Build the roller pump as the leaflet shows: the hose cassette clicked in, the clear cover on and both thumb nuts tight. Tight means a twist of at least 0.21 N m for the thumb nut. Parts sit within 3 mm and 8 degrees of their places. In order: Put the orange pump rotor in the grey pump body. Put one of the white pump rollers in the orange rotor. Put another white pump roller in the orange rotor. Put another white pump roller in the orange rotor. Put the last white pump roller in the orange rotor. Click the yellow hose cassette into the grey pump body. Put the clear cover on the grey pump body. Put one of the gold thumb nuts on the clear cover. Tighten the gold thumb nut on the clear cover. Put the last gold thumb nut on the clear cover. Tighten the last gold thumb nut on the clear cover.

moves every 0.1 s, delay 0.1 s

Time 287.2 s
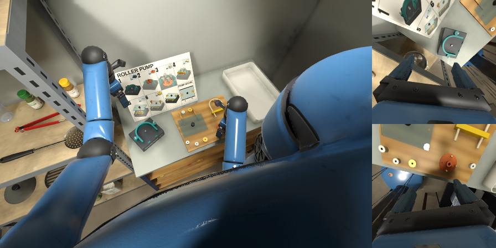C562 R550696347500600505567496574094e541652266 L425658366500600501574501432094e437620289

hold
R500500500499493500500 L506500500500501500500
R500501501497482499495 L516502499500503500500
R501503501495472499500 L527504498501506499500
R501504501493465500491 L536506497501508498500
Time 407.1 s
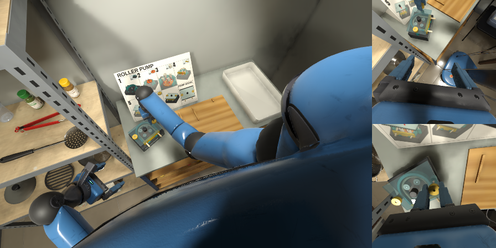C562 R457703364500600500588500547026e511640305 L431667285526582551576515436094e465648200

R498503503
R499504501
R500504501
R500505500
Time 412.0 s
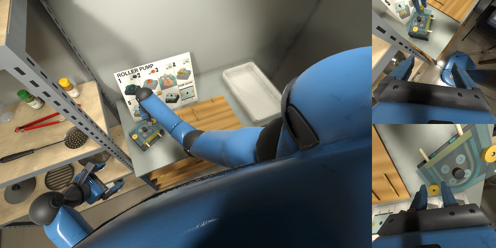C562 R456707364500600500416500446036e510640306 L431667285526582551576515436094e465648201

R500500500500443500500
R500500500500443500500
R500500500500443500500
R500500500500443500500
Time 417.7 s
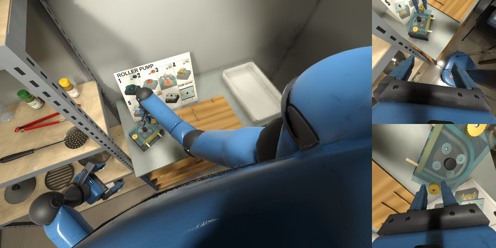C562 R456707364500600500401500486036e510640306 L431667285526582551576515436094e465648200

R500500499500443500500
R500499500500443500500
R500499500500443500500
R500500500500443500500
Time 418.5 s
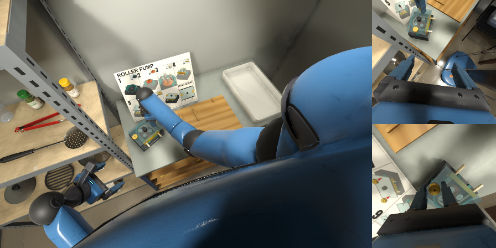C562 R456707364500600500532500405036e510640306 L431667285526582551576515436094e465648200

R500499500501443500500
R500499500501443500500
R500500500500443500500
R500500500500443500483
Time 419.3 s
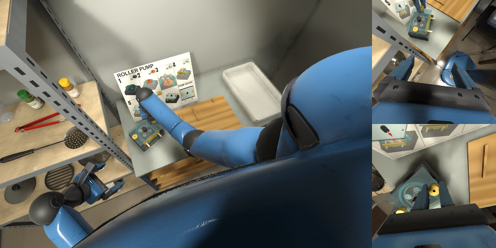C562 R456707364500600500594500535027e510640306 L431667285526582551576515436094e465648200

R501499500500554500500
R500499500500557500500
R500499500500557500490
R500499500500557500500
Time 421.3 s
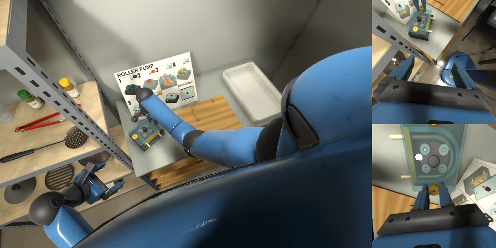C562 R456708364500600500432500573026e510640306 L431667285526582551576515436094e465648201

R501500502500557499500
R501499501500557499514
R501499501500558500510
R501499501500549500500
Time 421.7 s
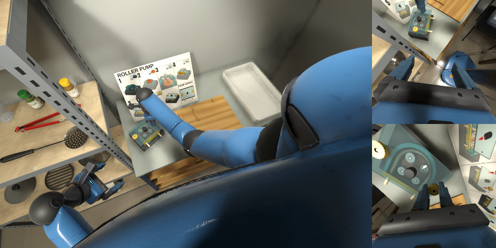C562 R456708364500600500513500599026e511640306 L431667285526582551576515436094e466648200

R501500500500508500500
R501500499500465500500
R501500499500446499500
R500500500500443500500
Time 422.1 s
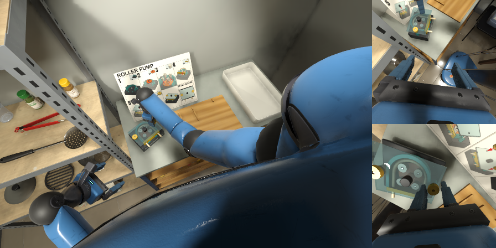C562 R456708364500600500505500600036e510640306 L430667285526582551576515436094e465648200

R499500500500443500500
R500500500500443500500
R500499500500443500500
R501499500500443500500
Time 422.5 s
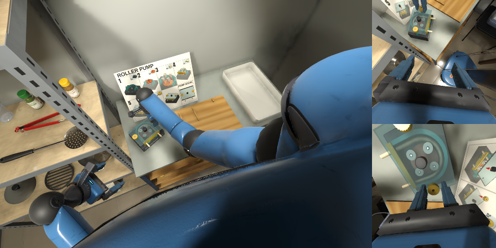C562 R456708364500600500426500568036e510640306 L431667285526582551576515436094e465648200

R500500500500443500500
R500500500500443500500
R500500500500443500500
R500500499500443500500
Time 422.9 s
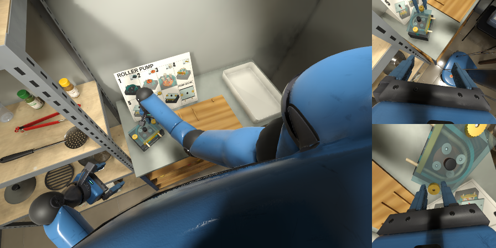C562 R456707365500600500401500486036e510640306 L431667285526582551576515436094e465648200

R500500500500443500500
R500499500500443500500
R500499500500443500500
R500500500500443500500
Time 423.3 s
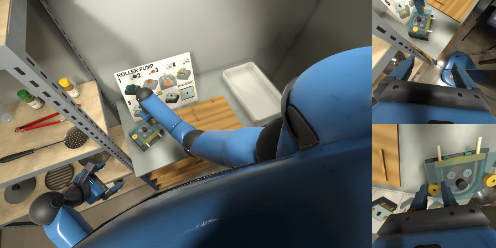C562 R456707364500600500447500415036e510640306 L431667285526582551576515436094e465648200

R500500500500443500500
R500500500500443500500
R500500500500443500500
R500499500500443500500
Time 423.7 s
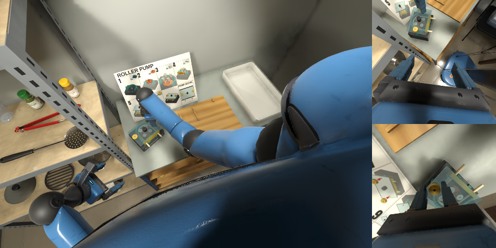C562 R456708364500600500532500405036e510639306 L431667285526582551576515436094e465648200

R501499500500443500500
R500500500501443500500
R500500499500443500500
R500500499500443500483
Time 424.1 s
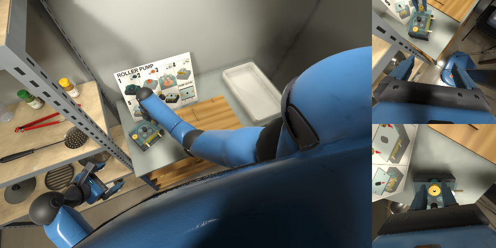C562 R456708364500600500593500465036e510640306 L431667285526582551576515436094e465648200

R500500500500443501500
R500500500500447500500
R500499500500467500500
hold
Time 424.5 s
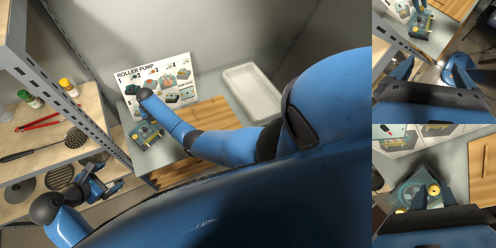C562 R456708364500600500590500543034e510640306 L431667285526582551576515436094e465648200

hold
R501500500500500500500
hold
R501500500500500500490
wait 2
R500500500500525500500
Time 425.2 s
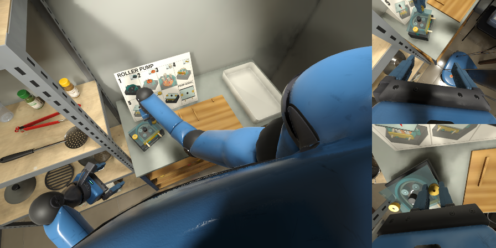C562 R457708364500600500589500546027e510640306 L431667285526582551576515436094e466648201

R500500500500549500500
R500500500500556500500
R500500500500557500500
R500500500500557500500
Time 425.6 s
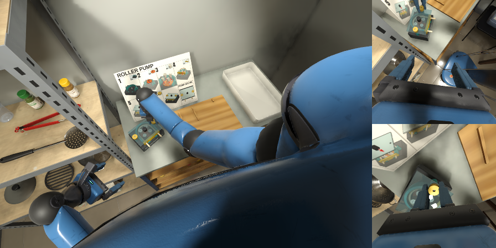C562 R456708364500600500598500478027e510640306 L431667285526582551576515436094e465648200

R500500500500557500500
R500500500500557500500
R500500500500557500500
R500500500500557500500
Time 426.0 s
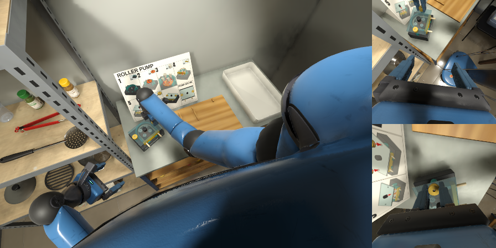C562 R457708364500600500546500411027e510640306 L431667285526582551576515436094e465648201

R499500501500557500500
R499500501500558500500
R499500501500558500500
R499500501500557500500
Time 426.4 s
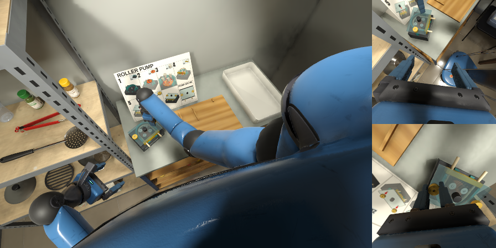C562 R456708364500600500460500408027e510640306 L430667285526582551576515436094e465648201

R499500501500557500500
R499500502500557500500
R500500502500557500500
R500500502501557500500
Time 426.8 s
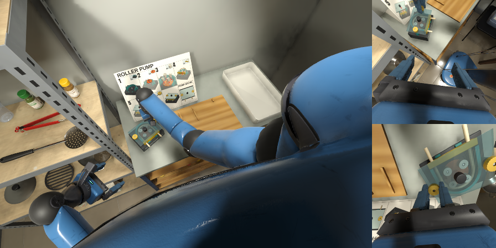C562 R456708364500600499404500472026e510639306 L431667285526582551576515436094e465648201

R500500501501557500500
R500500501500557500500
R500500501500557500500
R500500501500557500500
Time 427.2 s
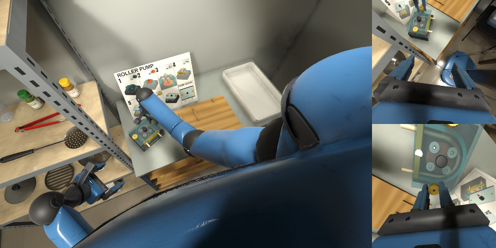C562 R456708364500600499417500556026e510640306 L431667285526582551576515436094e465648201

R500500501500557500500
R500500501500558500500
R500500501500557499514
R500500501500557499510
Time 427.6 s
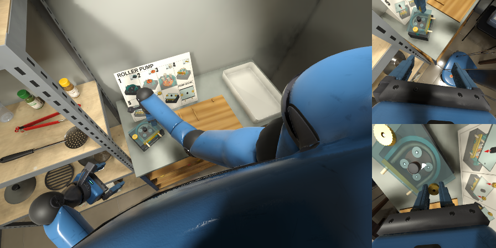C562 R456708364500600500491500600026e510640306 L431667285526582551576515436094e465648201

R500500501500549500500
R500500501500508500500
R500500501500465500500
R500500500500447500500
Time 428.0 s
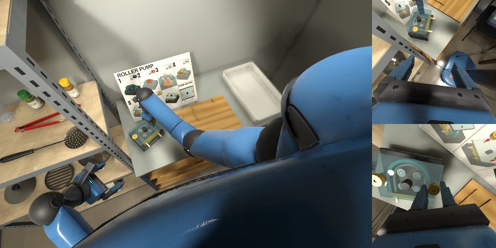C562 R456708365500600500526500596036e510639306 L431667285526582551576515436094e465648200

R501500499500443500500
R501499499500443500500
R500499499500443500500
R500500500500443500500
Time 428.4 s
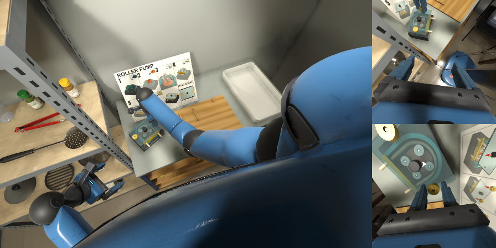C562 R457708364500600500443500582036e510640306 L431667285526582551576515436094e465648200

R500500500500443500500
R500500500500443500500
R500500500500443500500
R500500500500443500500
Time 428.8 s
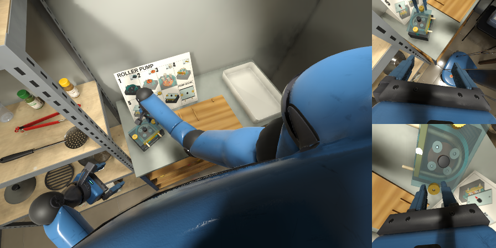C562 R456708364500600500400500509036e510640306 L431667285526582551576515436094e465648200

R500499500500443500500
R500499500500443500500
R500500500500443500500
R500500500500443500500
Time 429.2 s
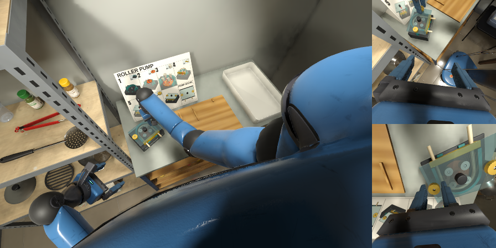C562 R456708364500600500430500429036e510640306 L431667285526582551576515436094e465648200

R500500500500443500500
R500500500500443500500
R500500500500443500500
R500499500500443500500
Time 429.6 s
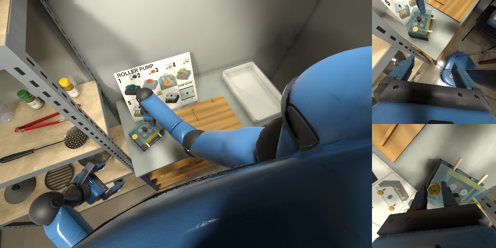C562 R456708364500600500511500401036e510640306 L431667285526582551576515436094e465648200

R500499500500443500500
R500500500500443500500
R501500499500443500500
R501500499501443500500
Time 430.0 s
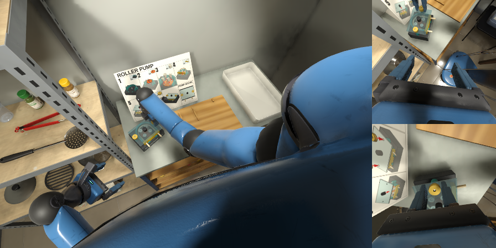C562 R456708364500600500583500445036e510640306 L431667285526582551576515436094e465648200

R500500500501443500464
R499499500500443500500
R500499500500451500500
R500500500500491500500
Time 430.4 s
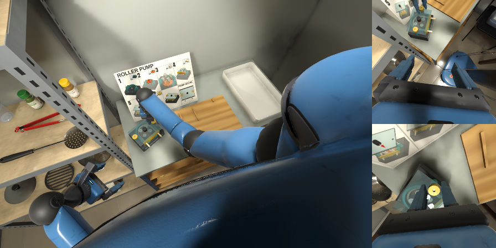C562 R456708364500600500596500528031e510640306 L431667285526582551576515436094e465648200

R500500500500533500500
R500500500500551500500
R500500500500555500500
R500500500500555500500
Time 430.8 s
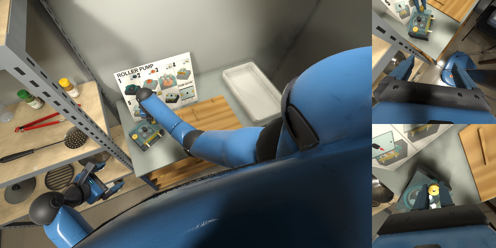C562 R456708364500600500598500481027e510640306 L431667285526582551576515436094e465648200

R500500500500555500500
R500500500500555500500
R500500500500555500500
R500500500500555500500
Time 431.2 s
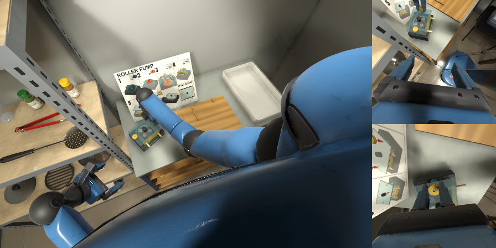C562 R457708364500600500551500414027e510640306 L431667285526582551576515436094e465648201

R499500501500554500500
R499500501500554500500
R499500501500555500500
R499500501500555500500
